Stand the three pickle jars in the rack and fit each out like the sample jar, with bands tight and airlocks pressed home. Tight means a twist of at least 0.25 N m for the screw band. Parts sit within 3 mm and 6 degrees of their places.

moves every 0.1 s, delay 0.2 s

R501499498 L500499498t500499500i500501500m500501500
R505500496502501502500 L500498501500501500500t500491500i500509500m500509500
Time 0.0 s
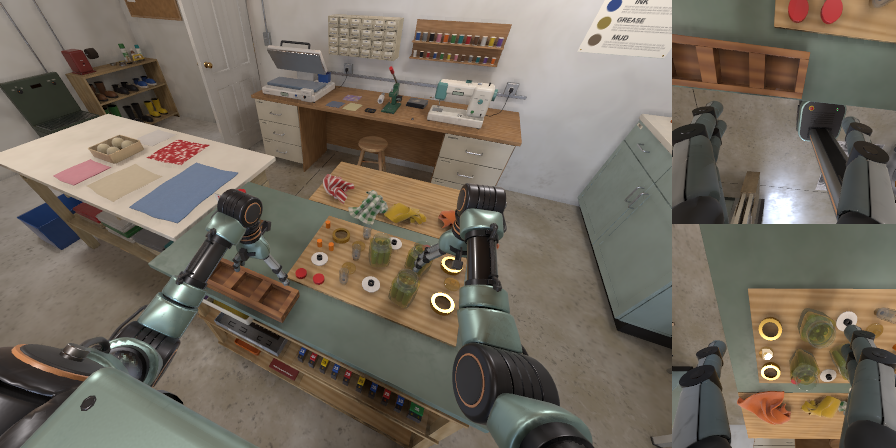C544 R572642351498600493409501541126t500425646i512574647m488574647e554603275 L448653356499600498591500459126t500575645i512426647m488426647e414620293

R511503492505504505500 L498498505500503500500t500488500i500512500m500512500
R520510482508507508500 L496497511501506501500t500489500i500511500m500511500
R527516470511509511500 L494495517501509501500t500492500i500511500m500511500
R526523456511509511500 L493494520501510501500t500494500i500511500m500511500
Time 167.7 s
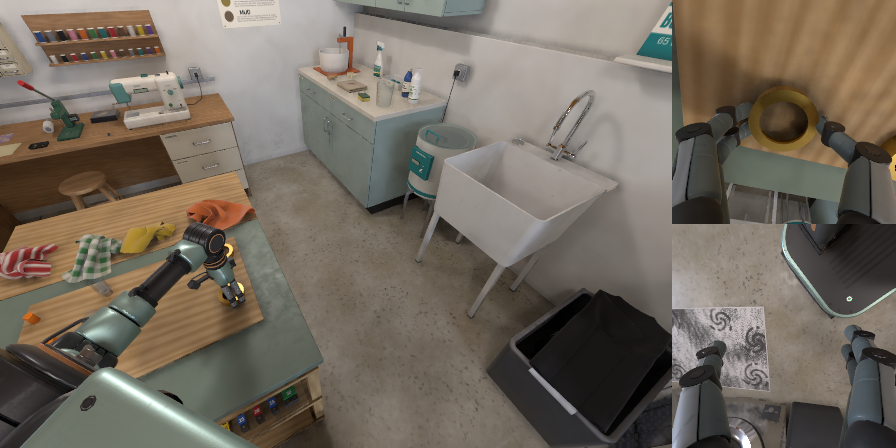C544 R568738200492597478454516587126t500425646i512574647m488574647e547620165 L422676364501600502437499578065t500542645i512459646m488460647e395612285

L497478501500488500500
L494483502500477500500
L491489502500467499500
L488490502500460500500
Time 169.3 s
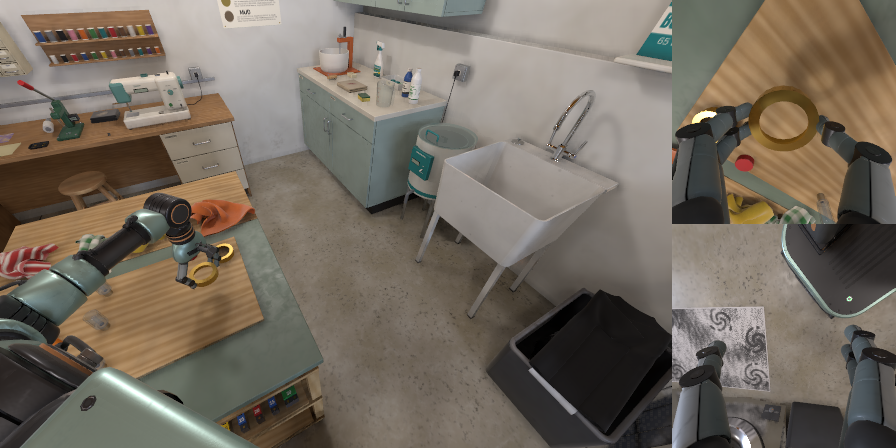C544 R568738199492597478454516587126t500425646i512574647m488574647e547620165 L399656364497600500479499402065t500542645i512459647m488460647e380590290

L487487503500448500500
L487487503500449500500
L487487504500449501500
L487488503500449501500
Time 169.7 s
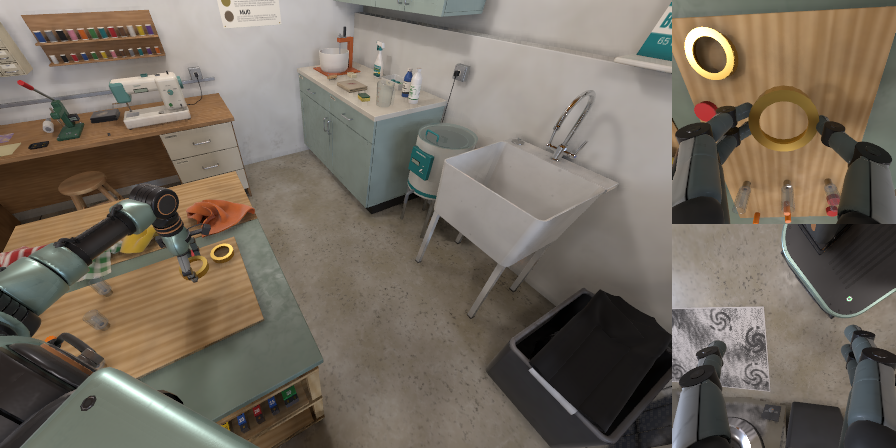C544 R568738200492597478454516587126t500425646i512574647m488574647e547620165 L395651364498600498552499414065t500542645i512459647m488460647e378584291

L486487503500448500500
L486487503501448500500
L487488502500449501500
L487489502500449500500
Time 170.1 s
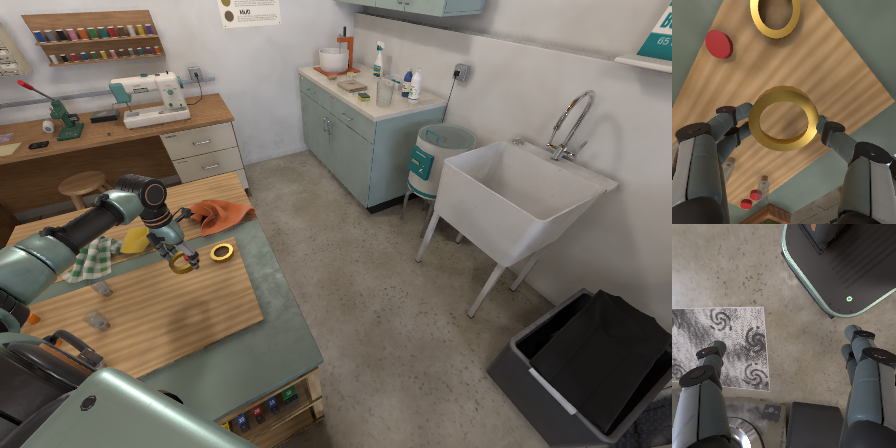C544 R568738199492597478454516587126t500425646i512574647m488574647e547620165 L392646366500600497596500472065t500542645i512459647m488460647e376579292

L488489503501449500500
L488488503500451501500
L490489502500458500500
L492491502500465500500
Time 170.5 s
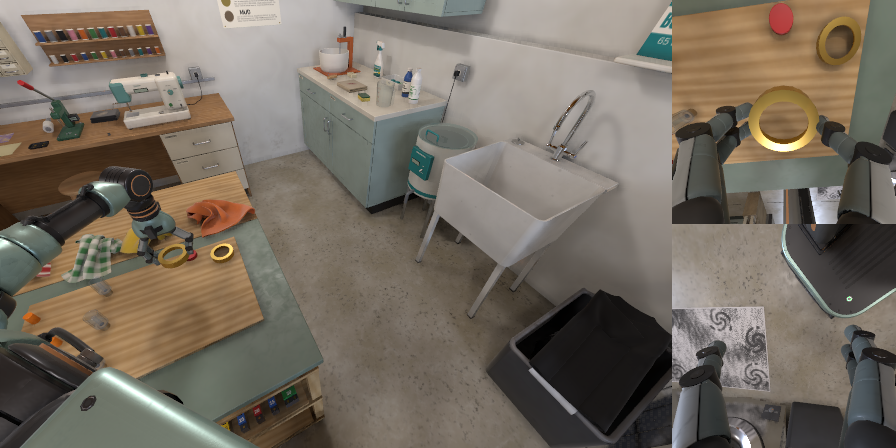C544 R568738199492597478454516587126t500425646i512574647m488574647e547620165 L389642369501600498589500545065t500542645i512459647m488460647e376576293

L493493501500472501500
L495494500500479500500
L497495500500487500500
hold
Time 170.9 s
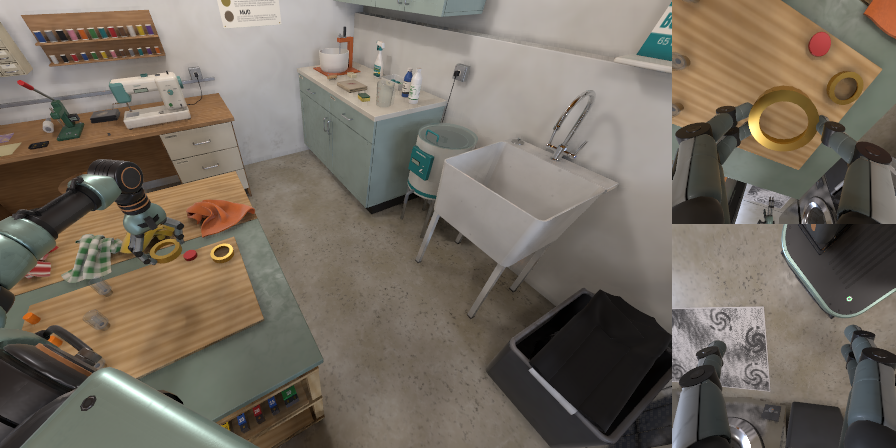C544 R568738199492597478454516587126t500425646i512574647m488574647e547620165 L386639372502600498558500581065t500542645i512459647m488460647e376574293

hold
hold
hold
hold
hold
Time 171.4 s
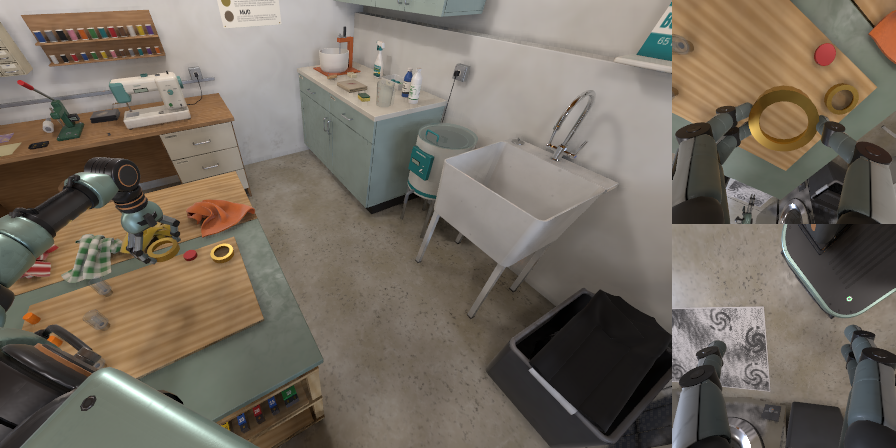C544 R568738199492597478454516587126t500425646i512574647m488574647e547620165 L385638373502600498552500586065t500542645i512459647m488460647e376575294

hold
B499500503
B497499511
L501498498 B494498524
L501498497501499500500 B491497537
B487497549
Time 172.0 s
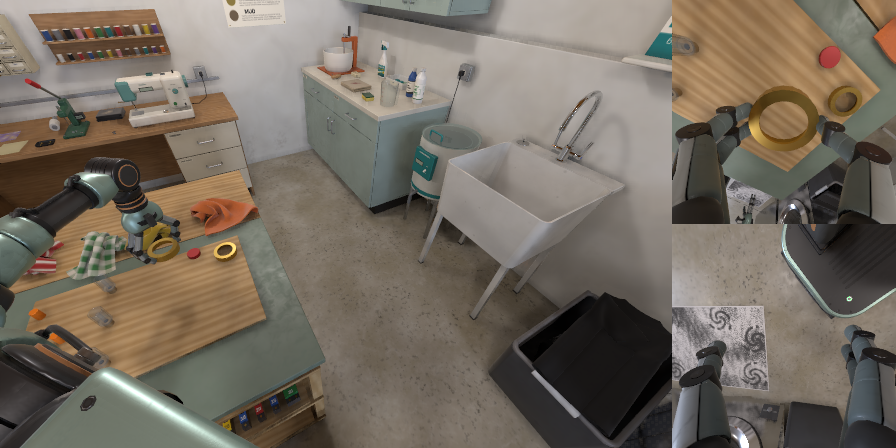C544 R568738199492597478454516587126t500425646i512574647m488574647e547620164 L385639372502600498552501585065t500542645i512459647m488460647e375574293

B485496557
B483495566
B482494573
B481494575
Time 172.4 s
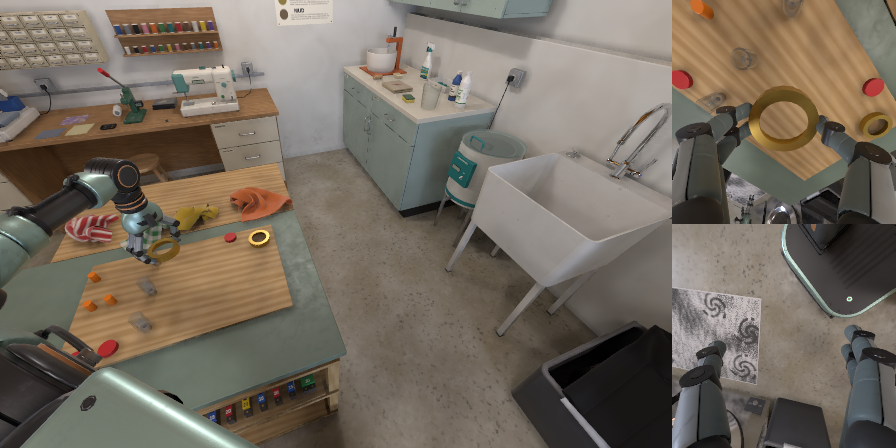C544 R568738199492597478454516587126t500425646i512574647m488574647e548620164 L385639372502600499551500586065t500542645i512459647m488460647e375573293

B480493580
B480493578
B481493577
B483494571
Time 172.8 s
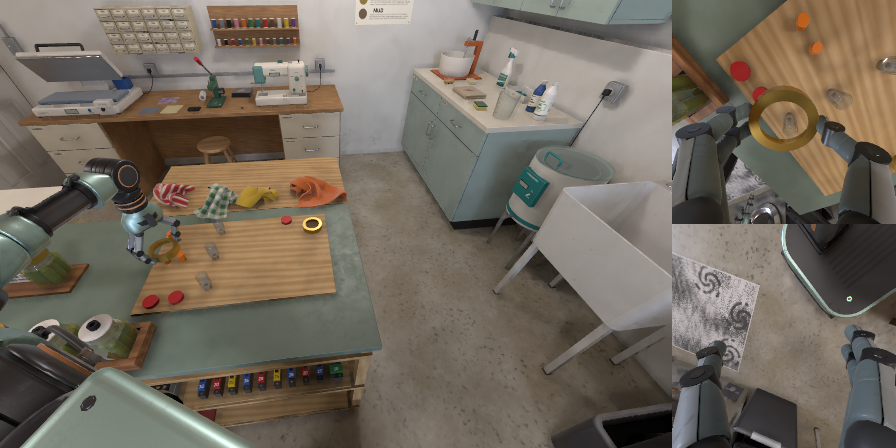C544 R568738199492597478454516587126t500425646i512574647m488574647e548620164 L385639373502600499551500586065t500542645i512459647m488460647e375573293

B484495565
B486496555
B489497545
B492498533
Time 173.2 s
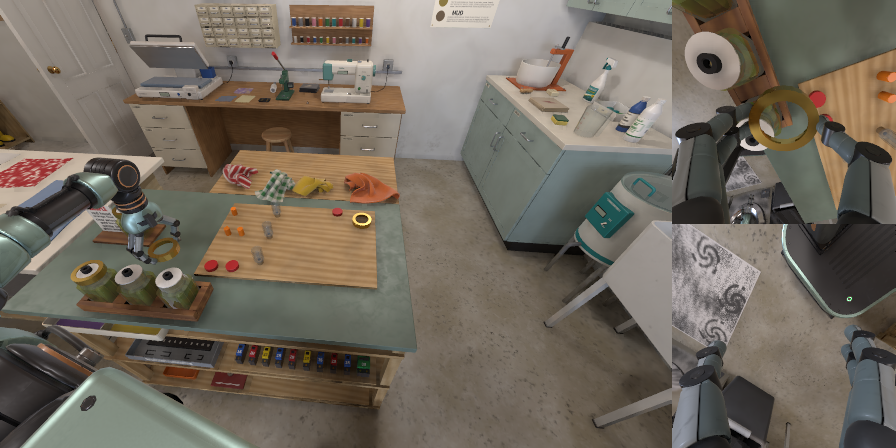C544 R568738200492597478454516587126t500425646i512574647m488574647e548620165 L385638373502600499551499586065t500542645i512459647m488460647e375573294

B495499520
hold
hold
hold
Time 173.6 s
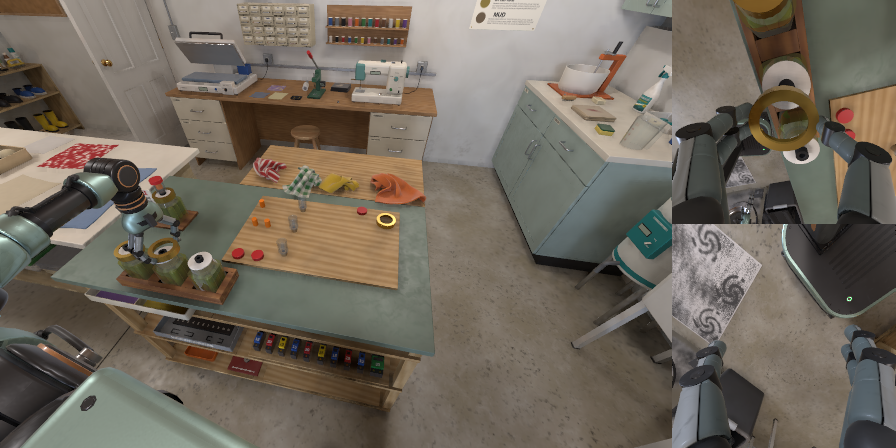C544 R568738200492597478454516587126t500425646i512574647m488574647e548620165 L385638373502600499551499586065t500542645i512459647m488460647e375573294

hold
hold
hold
L492498504
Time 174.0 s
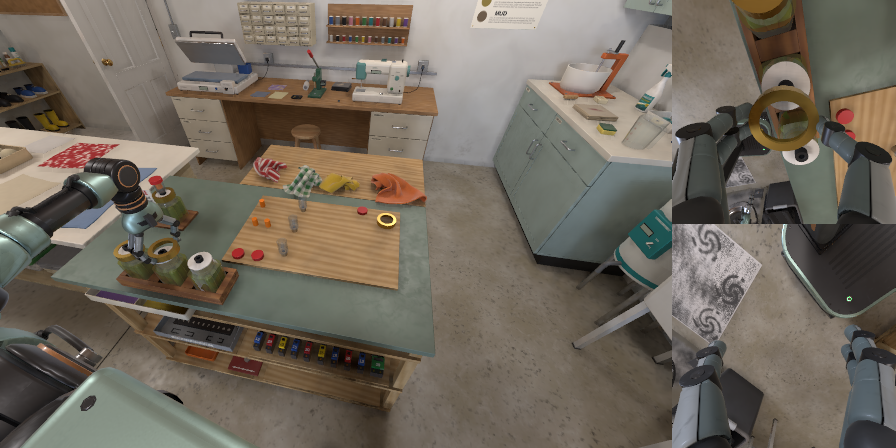C544 R568738199492597478454516587126t500425646i512574647m488574647e547620165 L385639373502600499551500586065t500542645i512459647m488460647e375573293

L485500509
L486507509
L491513506500500501500
L496513502
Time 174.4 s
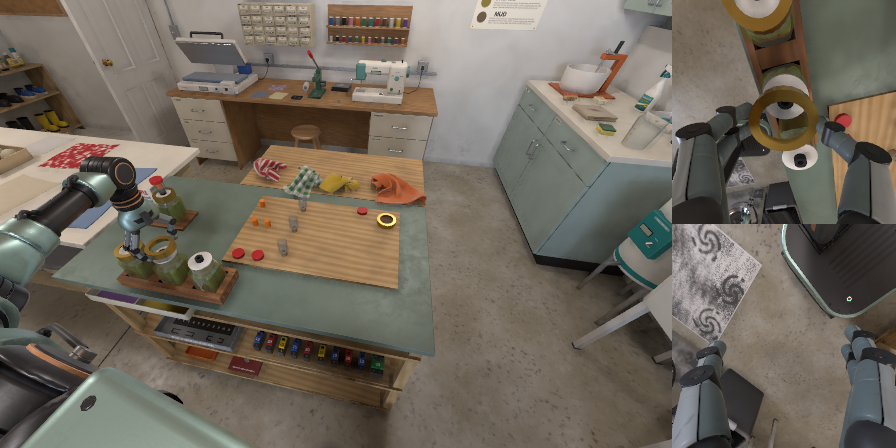C544 R568738200492597478454516587126t500425646i512574647m488574647e547620165 L381639375503600499551499586065t500542645i512459647m488460647e377578295

L499509499
L501504499
hold
hold
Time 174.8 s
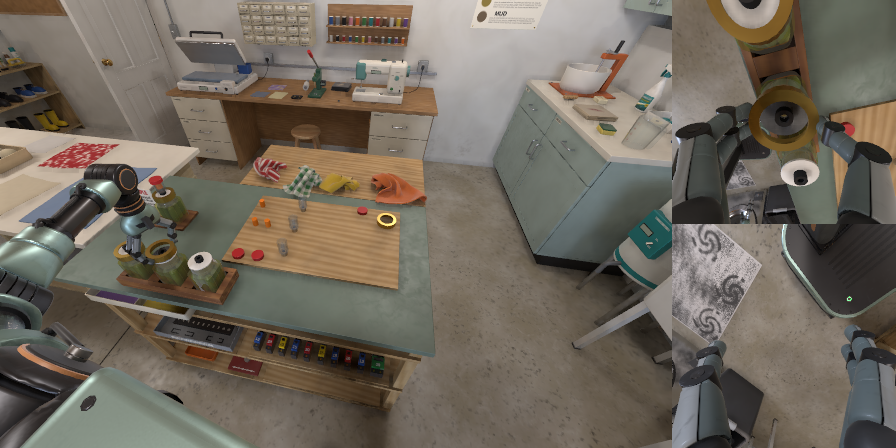C544 R568738199492597478454516587126t500425646i512574647m488574647e547620165 L379644376502600499551500586065t500542645i512459647m488460647e381584297

hold
hold
hold
L500498498
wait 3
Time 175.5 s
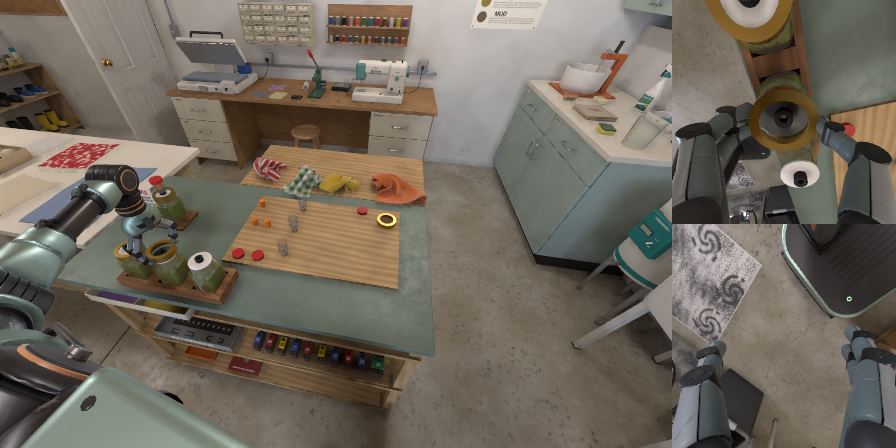C544 R568738199492597478454516587126t500425646i512574647m488574647e547620165 L379644376502600499551500586065t500542645i512459647m488460647e381583297

L501499499
L502500500
L502501499
L501503499
L501503499
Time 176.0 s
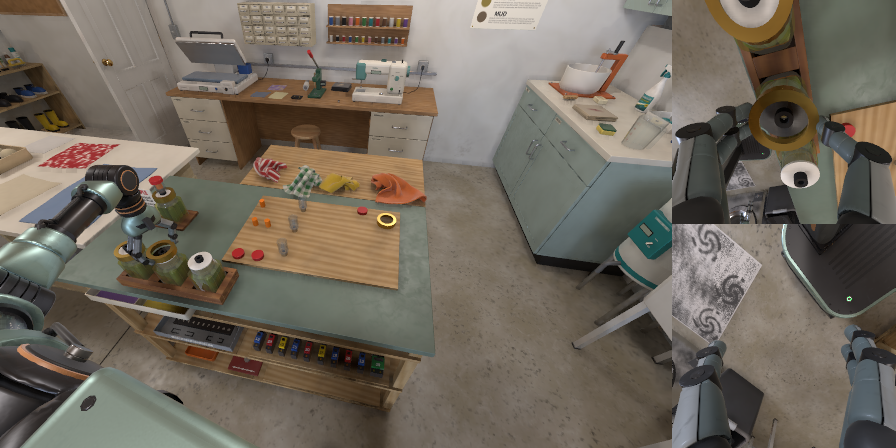C544 R568738199492597478454516587126t500425646i512574647m488574647e547620165 L379645376502600499551500586065t500542645i512459647m488460647e381584297

L501504499
L501503499
L500502499
L501501499
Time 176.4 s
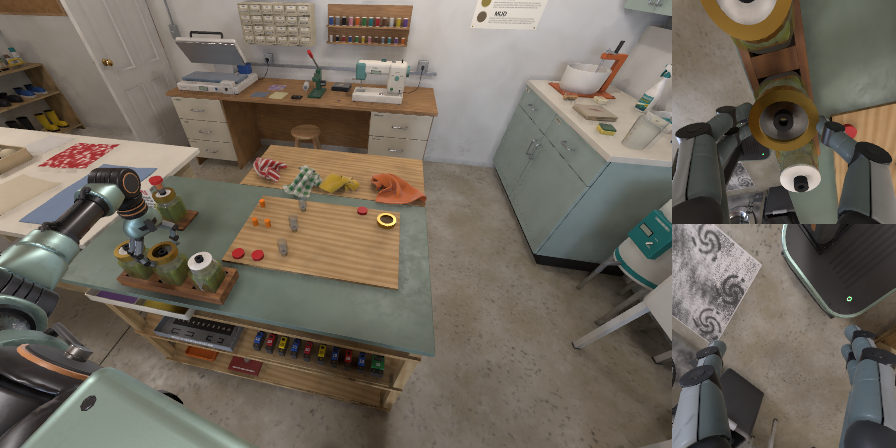C544 R568738199492597478454516587126t500425646i512574647m488574647e547620165 L379647376502600499551500586065t500542645i512459647m488460647e382585297

L501501499
hold
L501500499
hold
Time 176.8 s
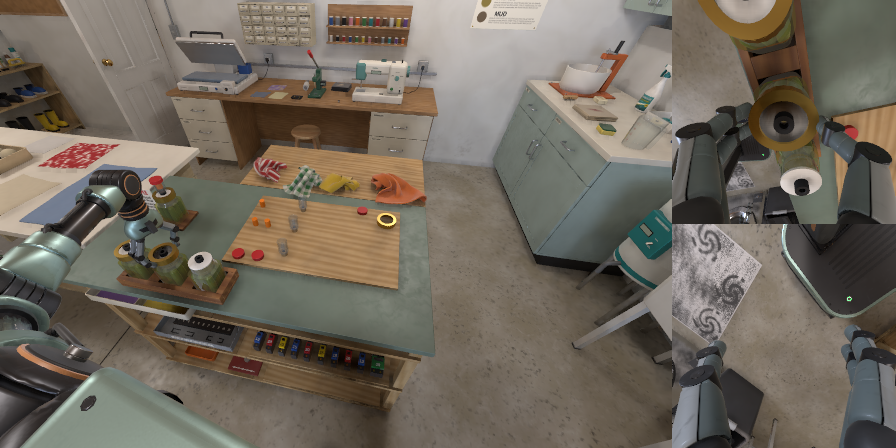C544 R568738200492597478454516587126t500425646i512574647m488574647e547620165 L379648377502600499551500586065t500542645i512459647m488460647e382586297

hold
L501500499500509500500
L501500499500524500500
L501500499500536500500
L501500499500540500500
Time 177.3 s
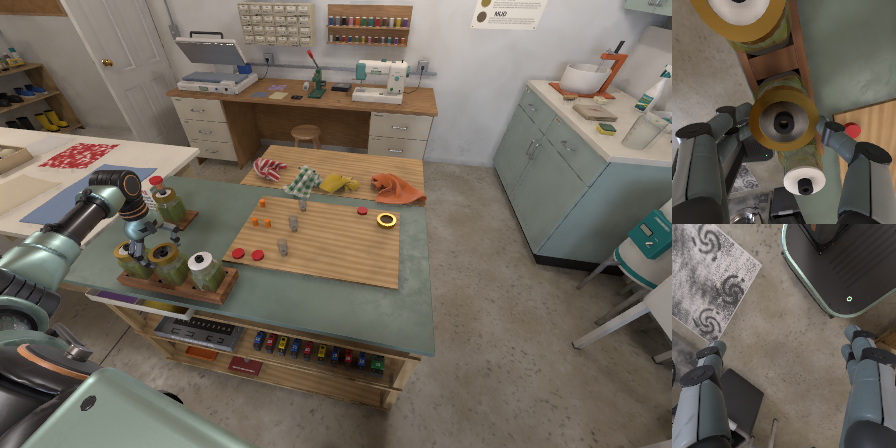C544 R568738200492597478454516587126t500425646i512574647m488574647e547620165 L379648376502600499564500577065t500542645i512459647m488460647e382585297

L501500499500540500500
L501500499500541501500
L501500500500541501500
L501500500500540500500
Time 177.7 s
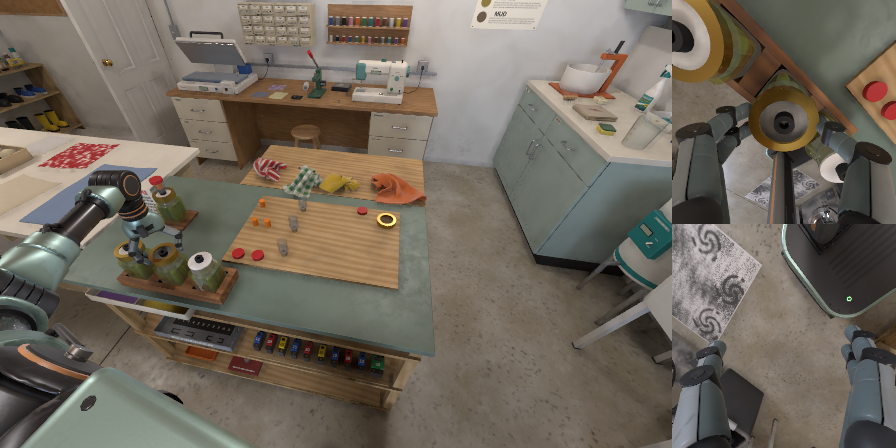C544 R568738200492597478454516587126t500425646i512574647m488574647e547620165 L378648374501600498596500529065t500542645i512459647m488460647e382585297

L501500500500540500500
L501500499500540500500
L502500499500540500500
L502500500500540500500
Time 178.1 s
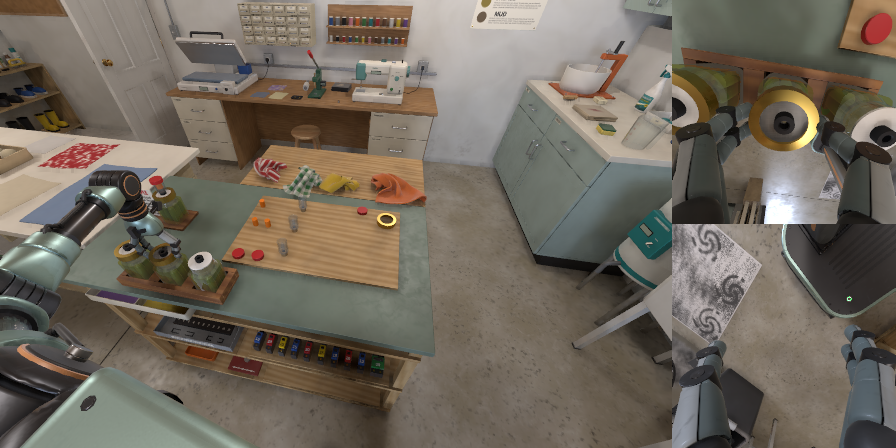C544 R568738200492597478454516587126t500425646i512574647m488574647e547620165 L376648372500600498596500471065t500542645i512459647m488460647e382585297

L502500500500541500500
L502500499501541500500
L502500499501540500500
L502500500500540500500
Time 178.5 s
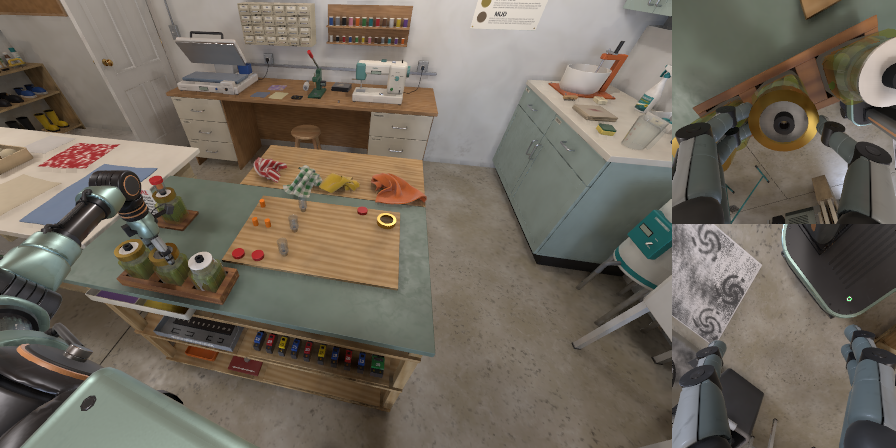C544 R568738200492597478454516587126t500425646i512574647m488574647e548620165 L374648372499600499569500427065t500542645i512459647m488460647e382586297

L502500500500540500500
L502500499500540501500
L502500499500541501500
L502500499500540500500
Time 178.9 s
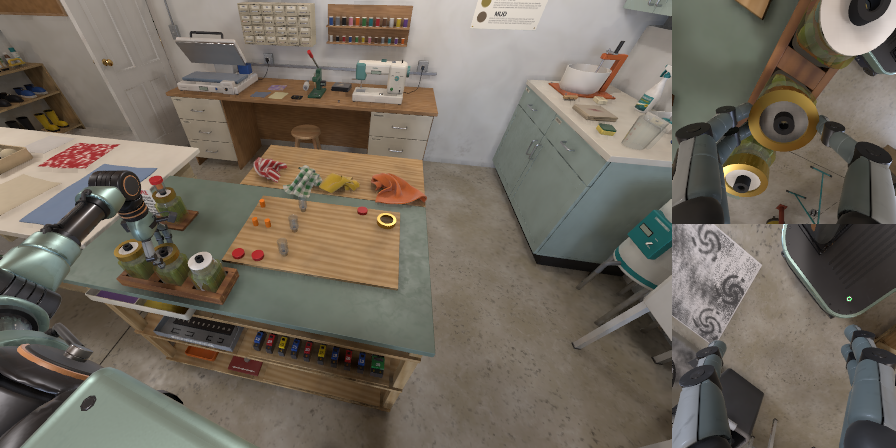C544 R568738200492597478454516587126t500425646i512574647m488574647e548620165 L372648373499600500517500402065t500542645i512459647m488460647e382586297

L502500499500540499500
L502500499500540500500
L502500499501540500500
L502500499501540500500
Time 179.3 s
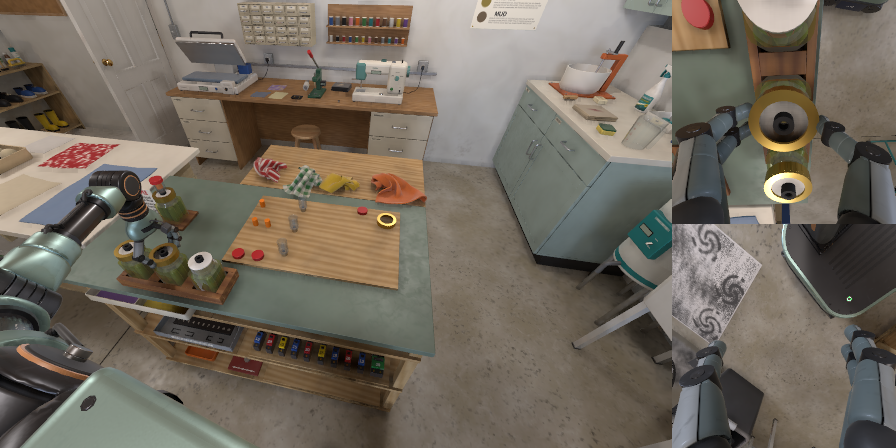C544 R568738199492597478454516587126t500425646i512574647m488574647e548620165 L371648376498600501453500412065t500542645i512459647m488460647e382586297

L502500499500540500500
L502500499500540500500
L502500499500540500500
L502500499500541500500
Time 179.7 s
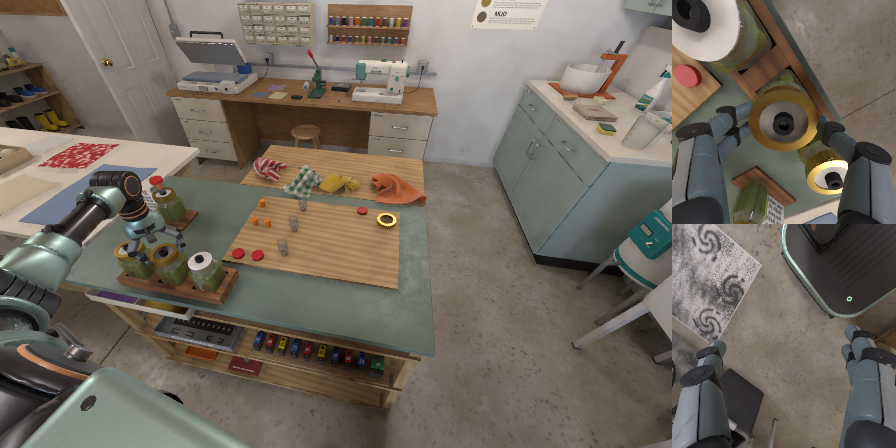C544 R568738199492597478454516587126t500425646i512574647m488574647e548620165 L371648378499600502416500446065t500542645i512459647m488460647e382586297

L502500499500539500500
L501500498500540499500
L501500498500540500500
L501500498500540500500
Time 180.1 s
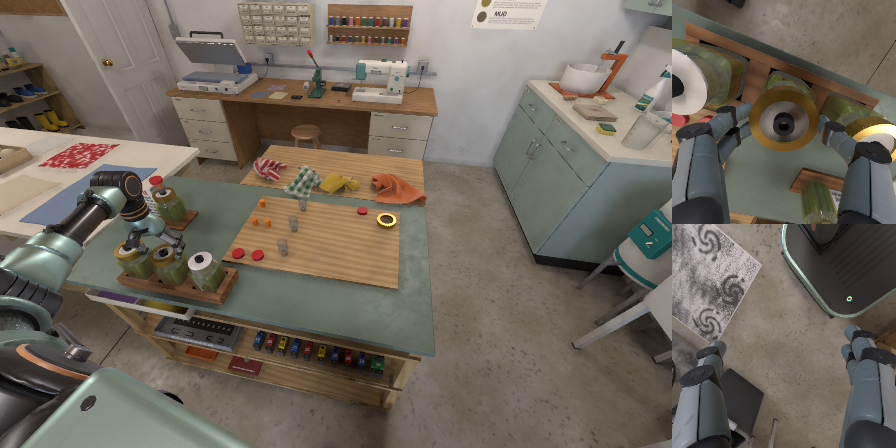C544 R568738199492597478454516587126t500425646i512574647m488574647e548620165 L373648380500600502400500509065t500542645i512460647m488461647e382586297

L501500498500540500500
L501500499500540500500
L501500499500540500500
L501500499500540500500
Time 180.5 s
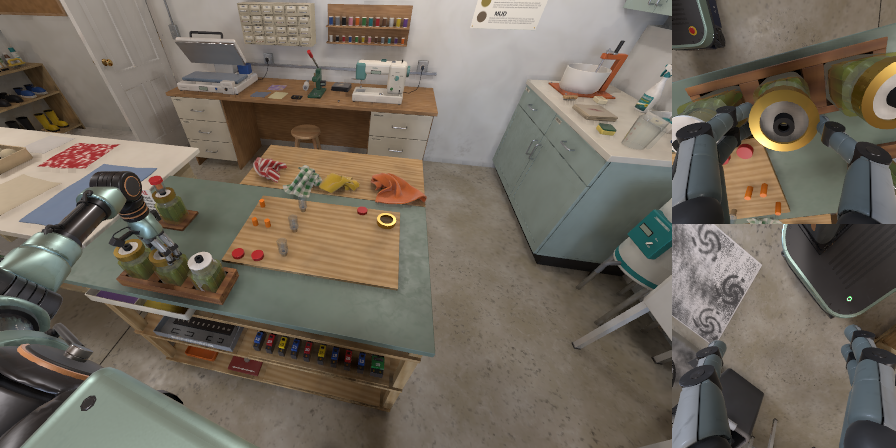C544 R568738199492597478454516587126t500425646i512574647m488574647e547620165 L375649381501600502422500563065t500542645i512460647m488461647e382586297

L501500499500541500500
L501500499500540500500
L501500499500528500500
L501500499500513500500
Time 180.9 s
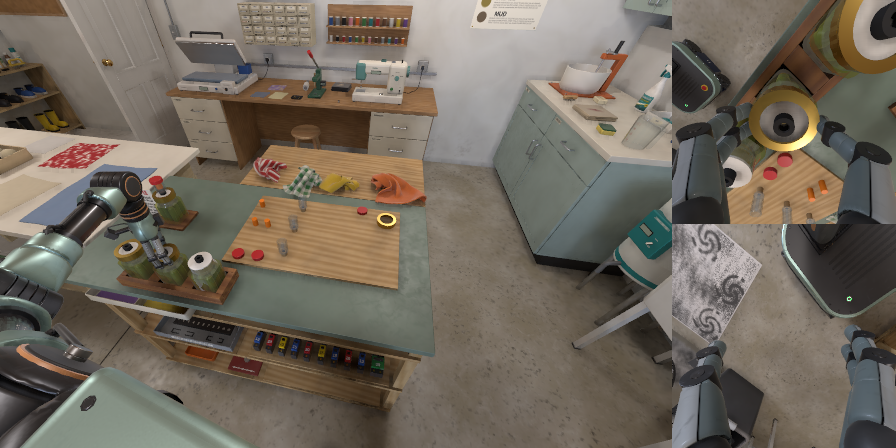C544 R568738200492597478454516587126t500425646i512574647m488574647e547620165 L378649380502600501470500595065t500542645i512460647m488461647e382586297

hold
hold
Lt500479497i500517498m500517498
Lt500495500i500504500m500504500
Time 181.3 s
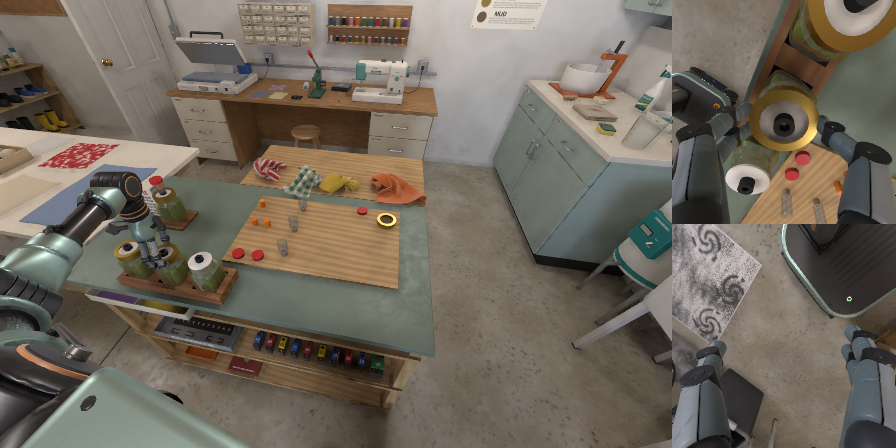C544 R568738200492597478454516587126t500425646i512574647m488574647e547620165 L378649379502600501482500598068t500544645i512458647m488459647e382586297

Lt500501500i500499500m500499500
Lt500502500i500498500m500498500
Lt500503500i500497500m500497500
Lt500504500i500495500m500494500
Lt500506500i500494500m500493500
Lt500504500
hold
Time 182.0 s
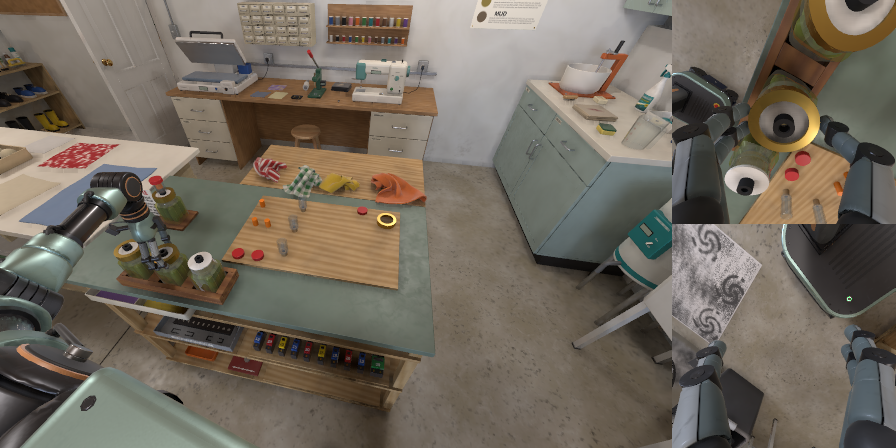C544 R568738199492597478454516587126t500425646i512574647m488574647e547620165 L378649379502600501481500598077t500548645i512453647m488454647e382586297

hold
L501498499500493500500
L501499499500474500500
L501499499500456500500
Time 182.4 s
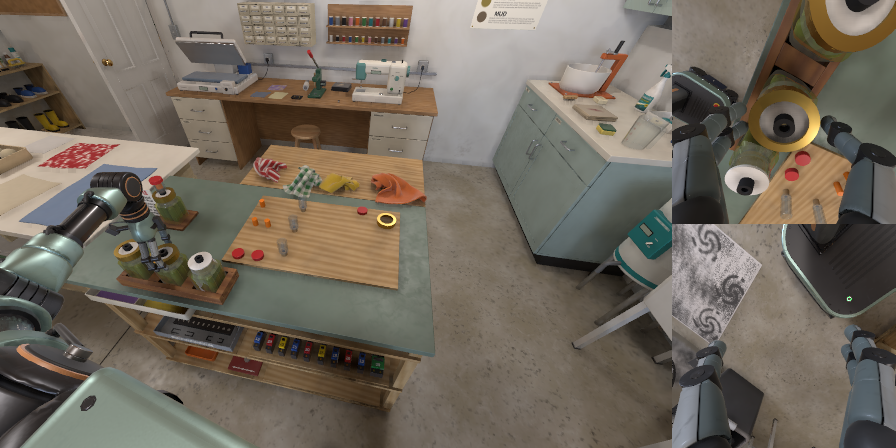C544 R568738199492597478454516587126t500425646i512574647m488574647e547620165 L378649379502600501480500598082t500550645i512451647m488451647e382586297

L501499498500448500500
L500499498500445500500
L500498499500446500500
L501498499500446500500
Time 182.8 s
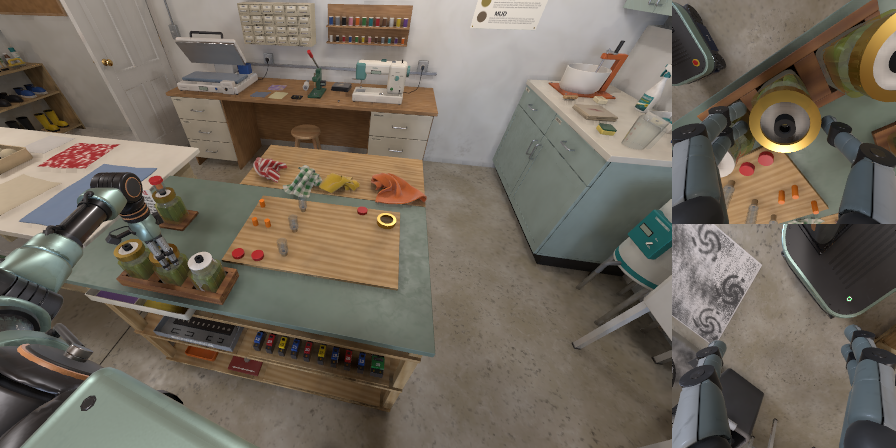C544 R568738199492597478454516587126t500425646i512574647m488574647e547620165 L375649380501600502420500559082t500550645i512451647m488451647e382586297

L501498499500446500500
L501498499500446500500
L501498499500447500500
L501498499500446500500
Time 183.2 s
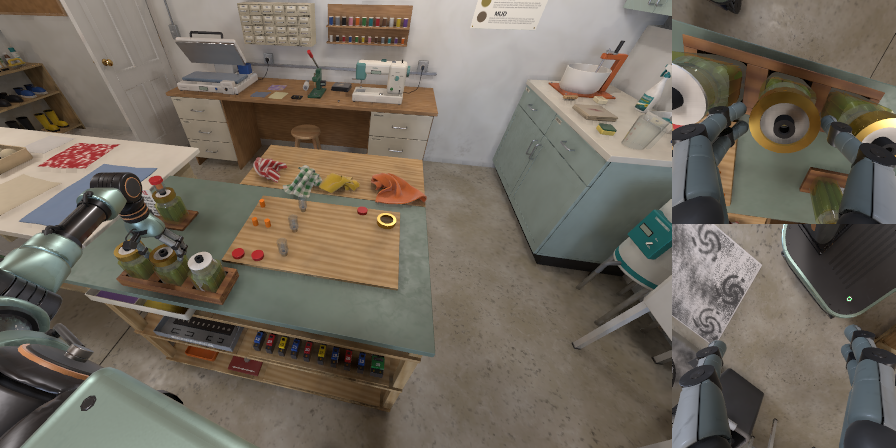C544 R568738199492597478454516587126t500425646i512574647m488574647e547620165 L372649379500600502401500485082t500550645i512451647m488451647e382586297

L501498499500446500500
L501499499500446500500
L501499499500446500500
L501499499500447499500
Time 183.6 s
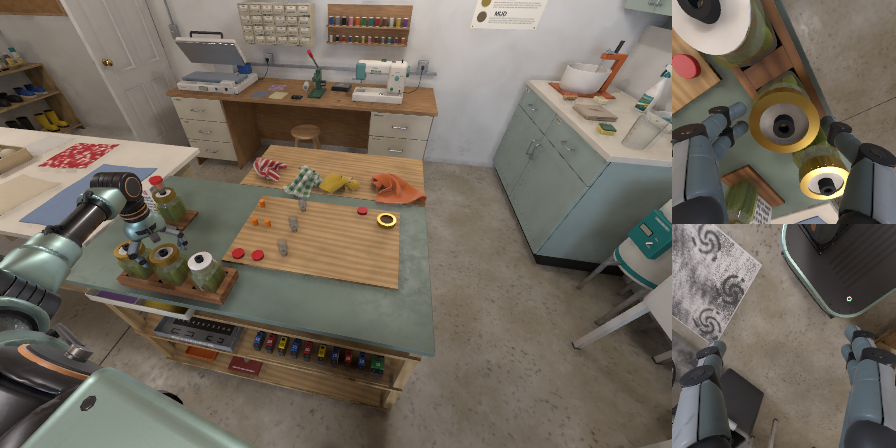C544 R568738199492597478454516587126t500425646i512574647m488574647e547620165 L371649376498600501442500419082t500550645i512451647m488451647e382586297

L501499499500447500500
L500499499500446500500
L501499499500446500500
L501498499500446500500
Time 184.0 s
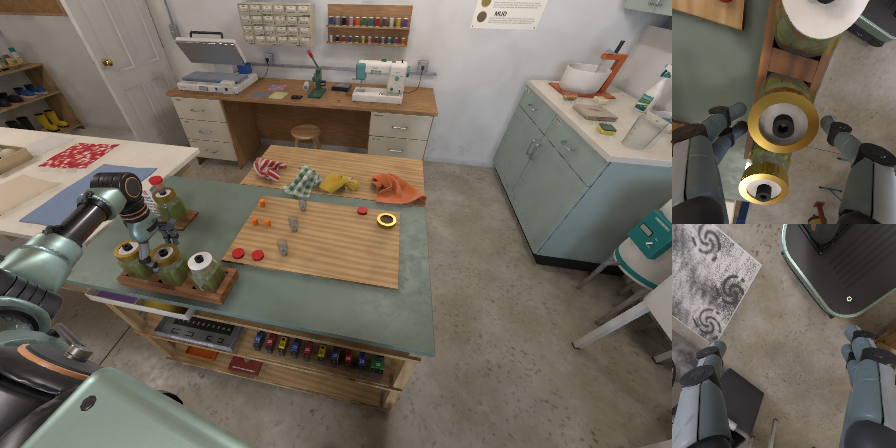C544 R568738199492597478454516587126t500425646i512574647m488574647e547620165 L372649374498600500506500400082t500550645i512451647m488451647e382586297

L501498499500447500500
L501498499500446500500
L501499500500446500500
L501499500500447500500
